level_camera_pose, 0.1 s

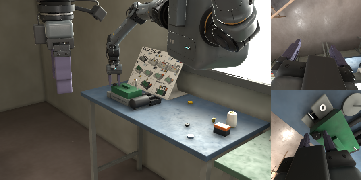R -129 624 1882, 0 100 0, 99 0 16, 44. L -152 197 620, 0 100 0, -31 0 95, 94. Base. Camera 1550, 0 33 94, 100 -1 0
R468656720500600500599500516044 L462549405500600500469500595094 B500500500

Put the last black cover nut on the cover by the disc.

hold
